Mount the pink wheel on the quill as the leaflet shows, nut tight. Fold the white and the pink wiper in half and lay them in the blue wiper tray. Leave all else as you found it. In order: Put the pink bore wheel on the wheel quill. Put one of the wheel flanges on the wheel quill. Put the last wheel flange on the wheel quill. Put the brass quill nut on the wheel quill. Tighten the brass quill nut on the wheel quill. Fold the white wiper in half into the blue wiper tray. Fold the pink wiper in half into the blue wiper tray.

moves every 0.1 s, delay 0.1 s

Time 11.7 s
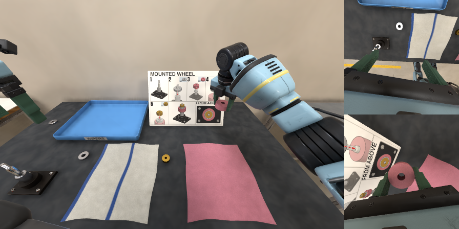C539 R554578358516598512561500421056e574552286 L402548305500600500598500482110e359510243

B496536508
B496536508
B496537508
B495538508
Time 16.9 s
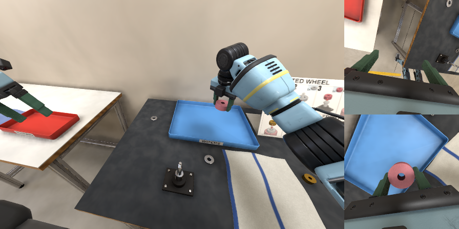C538 R554577358516598512561500421056e574552287 L387562321529595511595471493110e351537246

L503536532502500491500e506540524
L511539533501501492500e510537527
L519537535501503493500e515533532
L526538536500504494500e520532536
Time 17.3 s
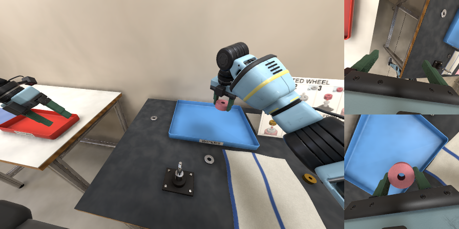C538 R554577358516598512561500421056e574552287 L389578335543589512590458492110e354555256

L534535536500506496500e524526537
L541532536501507498500e527521537
L547528536502508500500e532516541
L550523534502510502500e535511540
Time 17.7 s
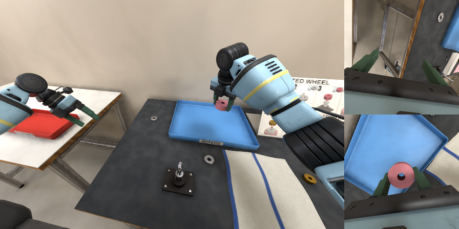C538 R554577358517598512561500421056e574552287 L403594351550586508586451484110e364567273

L552517531503511504500e537504538
L553513528504510506500e538499536
L552507526505511507500e539494533
L550503524505511508500e540491531
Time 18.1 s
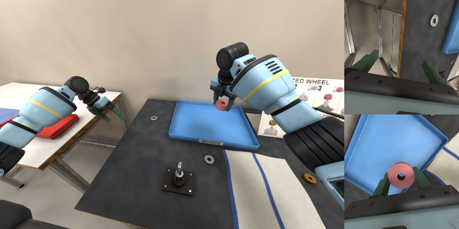C539 R554577358516598512561500421056e574552287 L426602365546589503585457469110e381570290

L546499522506510509500e538487526
L544496519507510510500e537485523
L538492517507509510500e535484519
L534491515507508510500e533484516
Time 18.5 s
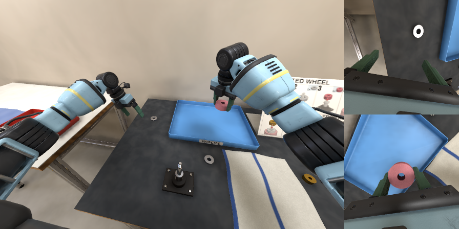C539 R554577358516598512561500421056e574552286 L447602375534594504583472452110e398564302

L530489513507507509500e528482512
L525489511507507508500
L520489510506506507500
L516490508505504506500
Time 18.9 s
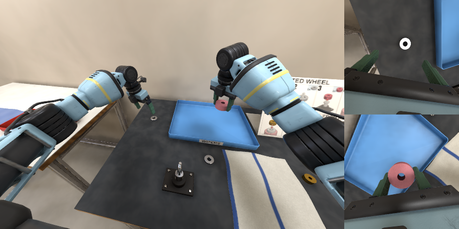C539 R554577358516598512561500421056e574552287 L461597381521597510579489440110e411557308

L512492506504503505500
L509494504503502504500
L505497502502501502500
L501498501501501501500e501495501
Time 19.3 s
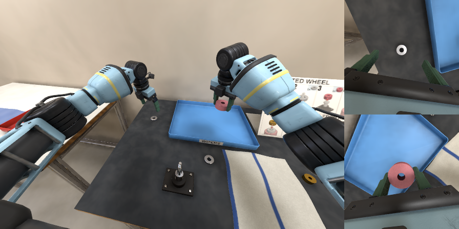C538 R554577358516598512561500421056e574552287 L467594383514598515577499436110e419554310

hold
hold
hold
L501512500500500500484
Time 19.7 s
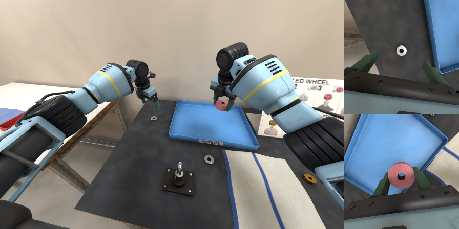C538 R554577358516598512561500421056e574552287 L467593384513598516576500435110e419553310

L501524500500500500462
L502533499
L502534500500500500479
L502533500
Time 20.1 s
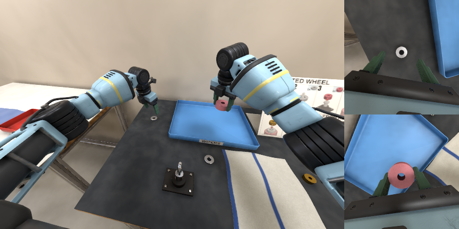C539 R554577358516598512561500421056e574552287 L468602384513598516576500435073e419557310

L502528501500500500496
L502521501
L501515501500500500492
L500511500
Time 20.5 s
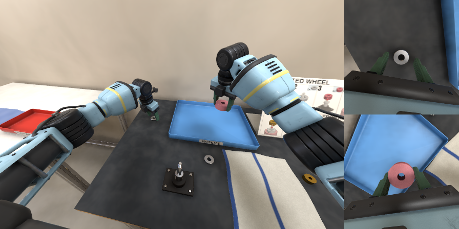C539 R554577358516598512561500421056e574552287 L468615384513598515576500435062e421563309

L500508500
L500505500
hold
hold
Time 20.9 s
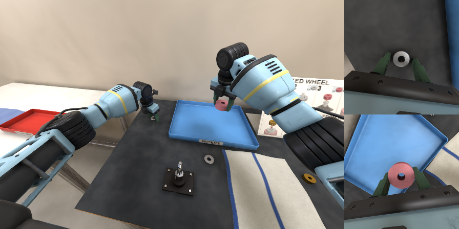C538 R554577358516598512561500421056e574552287 L469617384513598516576500435054e421565309

hold
L499506500500500500460
L500506500500500500460
L500506500500500500460
L499506501500500500460
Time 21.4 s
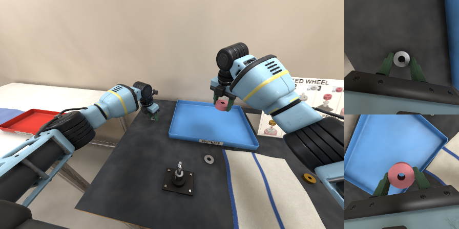C538 R554577358516598512561500421056e574552287 L469617384514598516576500435040e421565309

L499504501
L499495500
L498484500e495489501
L498470499
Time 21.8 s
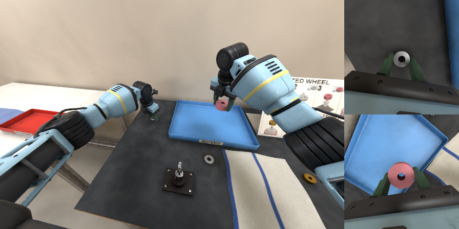C539 R554578358516598512561500421056e574552286 L468616384513598516576500435039e421564309

L498463496
L498466497
L498474498
L499486499
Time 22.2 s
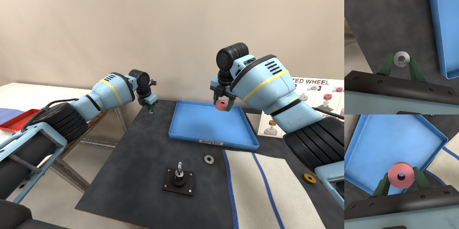C538 R554577358516598512561500421056e574552287 L467601383513598516576500435039e418558310

hold
hold
hold
hold
L506497487
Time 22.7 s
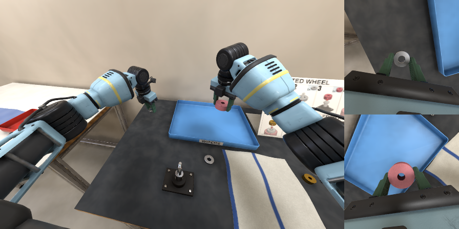C539 R554578358516598512561500421056e574552287 L467599383513598516576500435039e418556310

L512493473
L516491462499500500500
L518490455e482500496
L520489452e484498496
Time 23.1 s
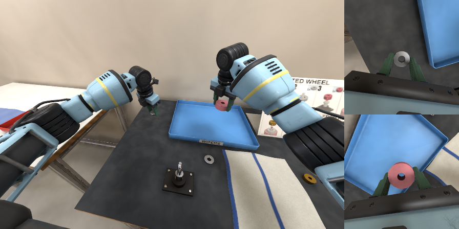C538 R554577358516598512561500421056e574552287 L473596370513598516576500435039e412558308

L520488451
L520488452
L520489452
L520489452
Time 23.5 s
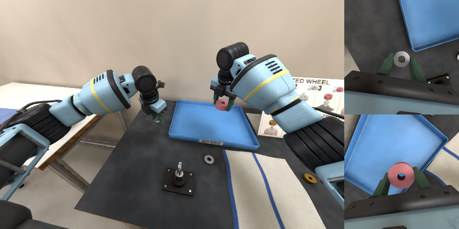C538 R554577358516598512561500421056e574552287 L481591349513598517576501435039e407557307

L520489452
L521488451e509494503
L520488452499500500500
L520488452
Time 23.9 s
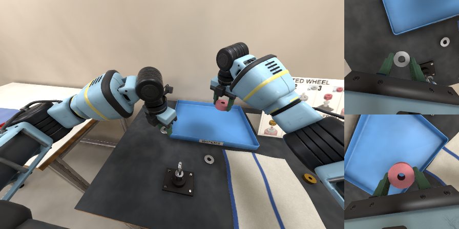C539 R554577358516598512561500421056e574552287 L490586329513598517576501435039e409556308

L520488452e518487505
L520488453499500500500e520477505
L519489455e522482505
L516490461e521485504
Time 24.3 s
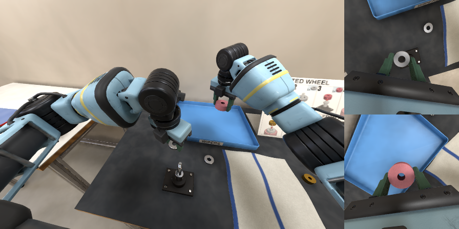C538 R554578358516598512561500421056e574552287 L499581308513598517576501436039e417550310

L512492471e514480502
L506496485e507484500
Le503494499
L500499500499500500500
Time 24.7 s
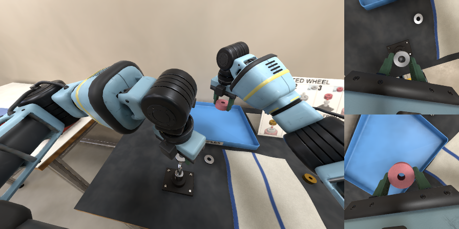C538 R554577358516598512561500421056e574552287 L503578298513598517576501435039e423543311

hold
hold
L498506497
L496513494
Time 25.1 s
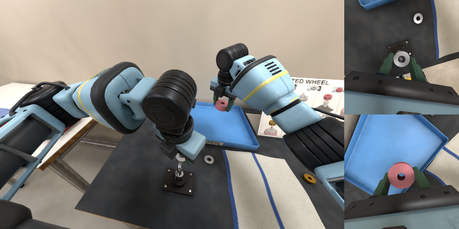C539 R554578359516598512561500421056e574552287 L503579298513598516576500435039e424543311

L496517495
L498516498
L500515500
L500513500
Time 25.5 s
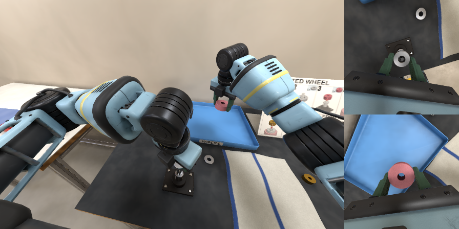C539 R554578359516598512561500421056e574552287 L502586296513598516576500435039e422547311

L500510499
L500507499
L500504500
hold
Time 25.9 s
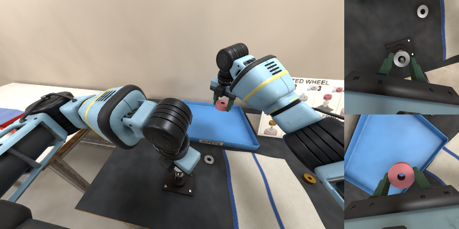C538 R554578359516598512561500421056e574552287 L502590296513598516576500435039e422550311

L500500500
hold
L500501500
L500507500
L500514500
L500518500
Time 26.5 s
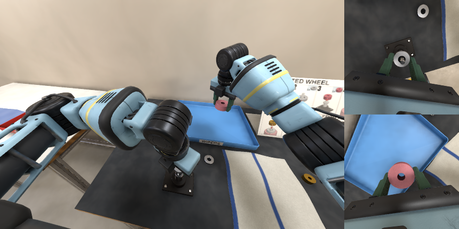C538 R554578359516598512561500421056e574552287 L502592296513598516576500435039e422551311

L499518499
L499516499
L500511500
L500505500
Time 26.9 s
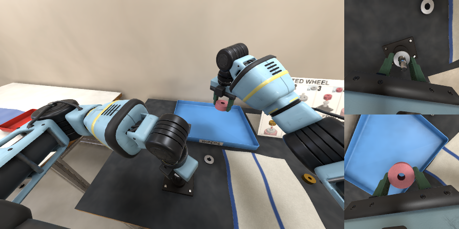C539 R554578359516598512561500421056e574552287 L502599296513598516576500435039e421556310

L500503500
hold
hold
L500503500499501500520
hold
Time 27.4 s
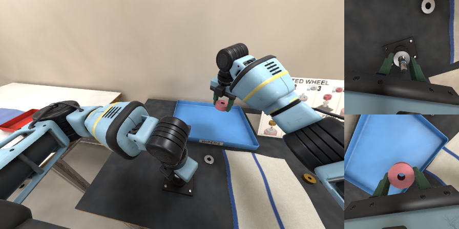C538 R554578359516598512561500421056e574552287 L502600296513598516576500436039e421556310

L500502500500500500500
L500500500
L500497500
L500485500e500488502
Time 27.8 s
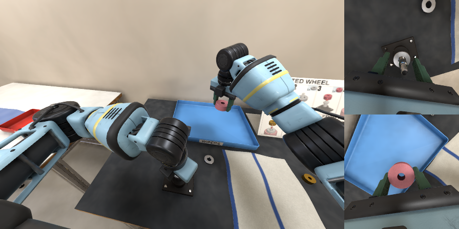C539 R554578359516598512561500421056e574552287 L502601296513598516576500435059e421557310

L500470501e501479502
L500458502e502474501
L499453507500502500500
L495467520499509501500
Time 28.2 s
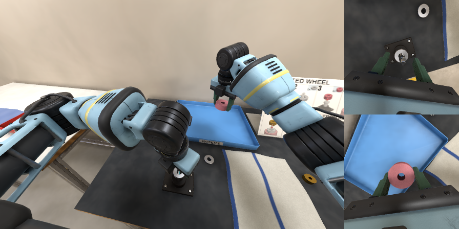C539 R554577358516598512561500421056e574552287 L502589296514598516576500435059e422549311

L492485534498515502500
L491498538498518502500
R498500498 L492503536498518502500
R491499488500499500500e509501498 L492506534499518503500
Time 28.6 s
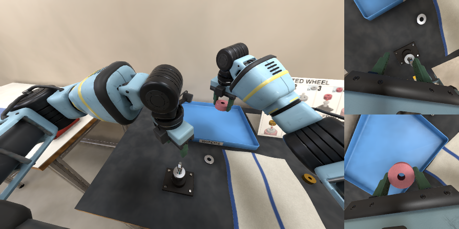C539 R554578358516598512561500421056e574552286 L499580309514598511562500421059e417546310

R482498476500497501500e516502496 L491508533499518503500
R473498466499494501500e518500495 L490509533499518503500
R467499460498492501500e517494495 L489509534500518503500
R464500457498490501500e516488495 L487509534500518504500
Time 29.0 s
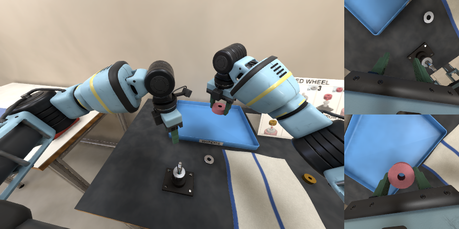C538 R547577349515598514565500424056e580553285 L495583323511599504538499407059e414548310

R463499457499489501500e512484496 L487508534500518504500
R463500457499487501500e506480498 L487508534500519504500
R463501458499485500500e502476498 L487508534501518503500
R464502459499485500500e499471498 L488509533501518503500
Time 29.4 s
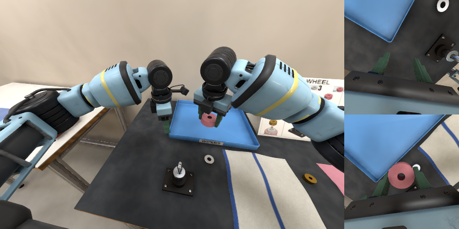C538 R530577331512598515577500436056e585546283 L489586338506600500510499401059e416548310

R464502459499486500500e493468499 L490510531501518503500
R464502458499486500500e487475501 L493508524501515503500
R465500459500487500500e482484503 L495505518502511502500
R470500465501491500500 L497503510501506501500
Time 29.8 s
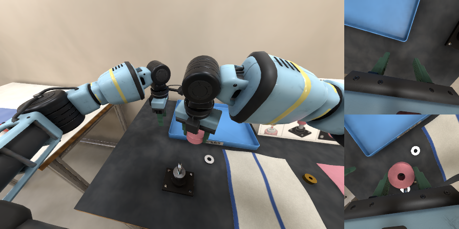C539 R515578313509598518589500454056e582534283 L485590351501600499485499401059e420548310

R477500473501494500500
R488500485500496500500
L500500500501500500500
hold
